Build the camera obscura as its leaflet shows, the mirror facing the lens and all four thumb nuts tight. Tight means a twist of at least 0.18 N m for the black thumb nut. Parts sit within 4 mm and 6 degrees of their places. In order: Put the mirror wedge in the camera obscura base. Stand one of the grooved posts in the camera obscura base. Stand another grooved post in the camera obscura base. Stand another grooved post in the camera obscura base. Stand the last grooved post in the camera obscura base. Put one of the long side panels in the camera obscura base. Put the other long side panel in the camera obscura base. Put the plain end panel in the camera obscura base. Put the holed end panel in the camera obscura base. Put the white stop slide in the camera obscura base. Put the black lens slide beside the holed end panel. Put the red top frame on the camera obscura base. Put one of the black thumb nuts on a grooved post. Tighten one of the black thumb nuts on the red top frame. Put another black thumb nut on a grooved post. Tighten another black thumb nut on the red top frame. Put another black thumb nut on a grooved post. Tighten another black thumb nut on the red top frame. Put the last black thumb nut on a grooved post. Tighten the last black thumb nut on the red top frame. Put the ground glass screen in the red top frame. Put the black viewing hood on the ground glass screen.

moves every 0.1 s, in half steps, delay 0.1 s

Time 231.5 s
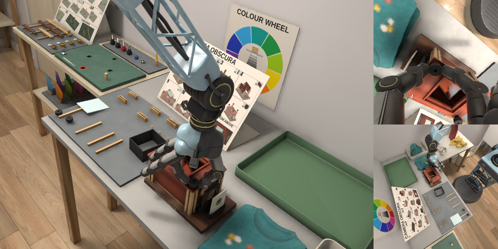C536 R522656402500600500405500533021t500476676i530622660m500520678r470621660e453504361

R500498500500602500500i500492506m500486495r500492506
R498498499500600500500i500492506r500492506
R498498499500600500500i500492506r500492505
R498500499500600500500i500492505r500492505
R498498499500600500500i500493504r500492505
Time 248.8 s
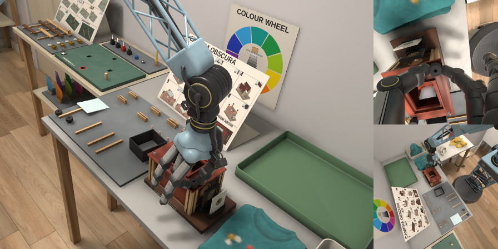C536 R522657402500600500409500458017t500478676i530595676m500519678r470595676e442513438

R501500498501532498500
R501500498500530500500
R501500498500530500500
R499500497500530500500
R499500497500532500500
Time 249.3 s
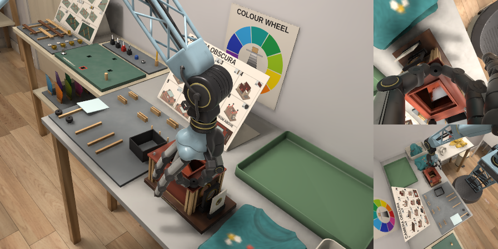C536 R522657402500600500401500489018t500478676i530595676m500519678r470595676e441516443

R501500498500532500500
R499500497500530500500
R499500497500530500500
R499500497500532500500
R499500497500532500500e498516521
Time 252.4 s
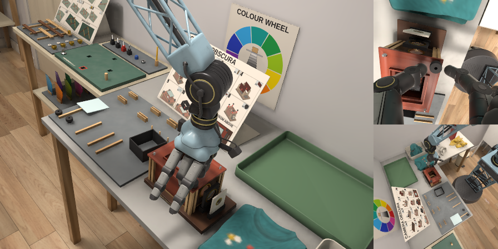C536 R522655402500600500440500420032t500471676i530624657m500527678r470622659e441508431

R500520500r500504496
R500516500r500503497
hold
hold
hold
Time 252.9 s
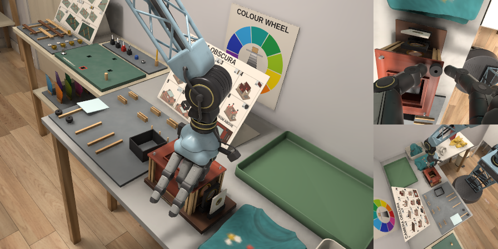C536 R522657402500600500440500420033t500471676i530625657m500527678r470621661e443509431

Rt500501500m500499500
Rt500505500m500495500
hold
Rm500495500
Rt500505500m500495500
Rt500505500m500495500
Rm500495500
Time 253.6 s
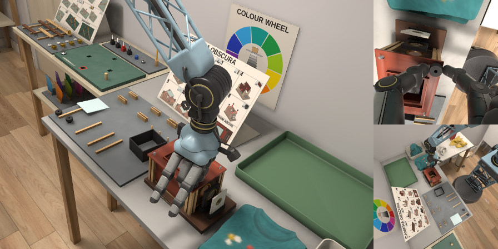C536 R522657402500600500440500420022t500476676i530625657m500522678r470621661e443509431

Rt500506498i500499501m500490497r500503497
Rt500516494i500494505m500475489r500500499
Rt500526488i500493506m500461479r500497503
Rt500527487i500492506m500459477r500494504
R500500500500502500500t500527487i500492506r500494504
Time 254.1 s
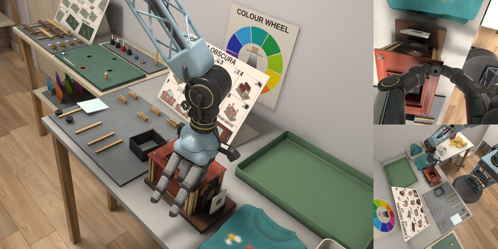C536 R522657402500600500440500420013t500481675i530619661m500517677r470617664e443509431

R500498500500514500500i500492506r500493505
R500498500500526500500i500492505m500460477r500492505
R500500500500530500500i500492505r500492505
R500500500501532498500i500492505r500493504
R500498500501532498500i500492505r500493504
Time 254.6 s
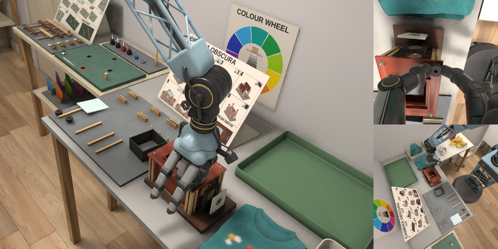C536 R522658402500600500429500430013t500481675i530608669m500517677r470606671e443511434

R500498500500532500500i500492505r500494503
R500498500500532500500i500492504
R500498500500532500500m500458476r500497501
R501498498500532500500r500497501
R501500498500530500500t500528486i500498501r500496501
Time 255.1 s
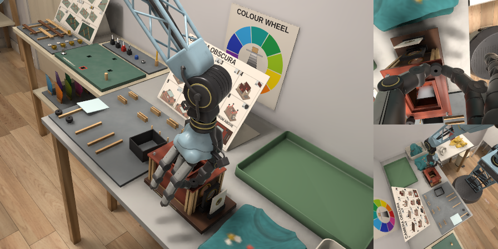C536 R522657402500600500410500456015t500480676i530596676m500518678r470598675e442513439

R502500496500522500500
R499498497500516500500
R499498497501512498500
R501500498501510498500
R501500498500512500500
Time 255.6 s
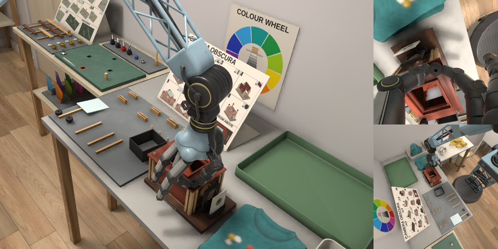C536 R522657402500600500404500471017t500479676i530595676m500519678r470594676e441514440

R501498498500512500500
R501500498500512500500
R499500497500512500500
R499500497500512500500
R501500498501510498500
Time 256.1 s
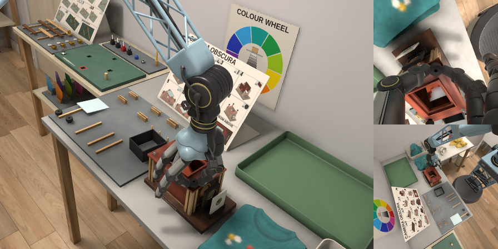C536 R522657402500600500402500481018t500479676i530595676m500519678r470594676e441515442

R501500498501512498500
R500500500500512500500
R500500500500512500500
R500500500500512500500
R498500499500512500500e496508514
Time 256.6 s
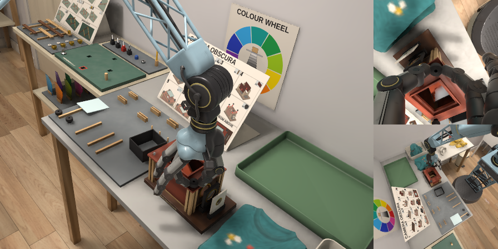C536 R522657402500600501400500490018t500479676i530595676m500520678r470594676e441516443

R498500499500512500500
R498500499500512500500
R499500497501512498500
R500500500501512498500
R500500500500512500500
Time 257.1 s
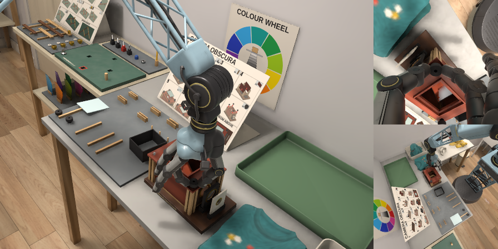C536 R522657402500600501400500500018t500478676i530595676m500519678r470594676e441518445

R500500500500512500500
R500500500500498500500
hold
hold
hold
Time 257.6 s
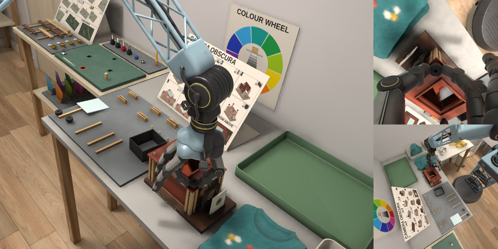C536 R522657402500600501400500501018t500478676i530595676m500520678r470594676e441518445

hold
Rt500520492m500470486
Rt500505499m500492498
Rt500499500m500500501
Rm500500499
Rt500499499m500500499
Rm500500499
Rt500497500i500502499m500503500r500502499
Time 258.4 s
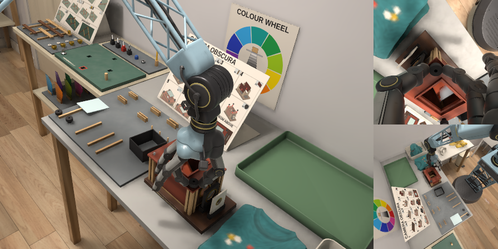C536 R522657402500600501400500502023t500476676i530595676m500522678r470594676e441518445

Rt500494500i500513493m500506500r500513494
Rt500494500i500517491r500517491
Rt500497500i500516490m500502500r500520488
Ri500516489r500517488
R500498500i500513490r500512491
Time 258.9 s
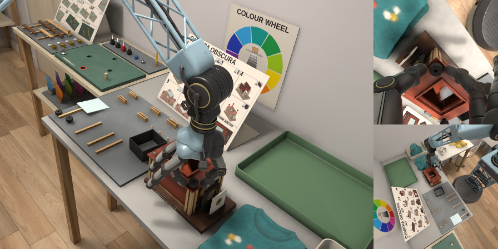C536 R522657402500600501400500502034t500471676i530612667m500527678r470613666e441518445

R500494500t500501500i500510492r500508494
R500480500r500505496
R500472500i500503497
R500480500
Ri500504496
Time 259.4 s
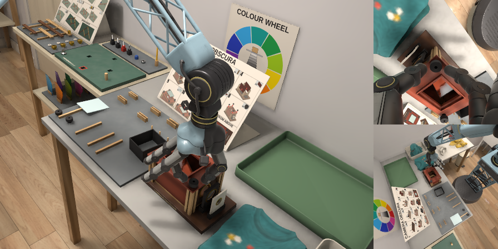C536 R522653402500600501400500502032t500471676i530622660m500527678r470623658e439516445

Rr500502498
hold
Rt500499501m500501500
Rt500487505i500498502m500512504r500496503
Rt500465507i500487510m500529505r500485511
Rt500450503i500476515m500550502r500476515
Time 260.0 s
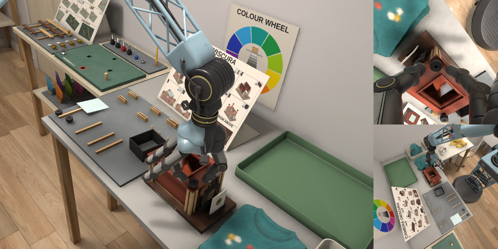C536 R523653402500600501400500502056t500460681i530618663m500539682r470615665e439516445

Rt500449496i500478513m500550496r500481511
Ri500487507m500532495r500490504
Rt500480494m500518495
Rt500490496r500502498
Rr500498500
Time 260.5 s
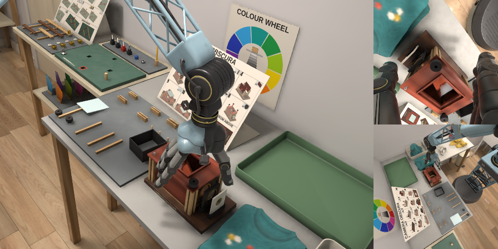C536 R523653402500600501400500502152t500410677i530590680m500589678r470594677e439516445

R494498504500496500500t500500499i500499498m500498500r500494501
R482490516500486500500t500505500i500495498m500493500r500491501
R464484533500472500500t500508500i500491498m500490500r500490500
R439484552500454500500t500510500i500492498m500490500r500490500
R422488567500440500500t500510499i500493498m500490499r500490499
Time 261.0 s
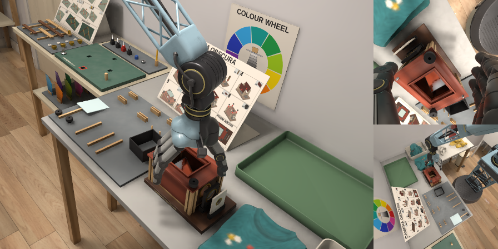C536 R517651407500600501401500486143t500415677i530582679m500581678r470582679e435512444

R417494573500436500500t500509499i500492499m500490499r500490499
R419498572500434500500t500507500i500491500m500489500r500490500
R422500571499434502500t500506500i500490500m500490500r500490500
R424500567499434502500t500507500i500489500m500489500r500489500
R427502565499432502500t500508500i500489500m500489500r500488500
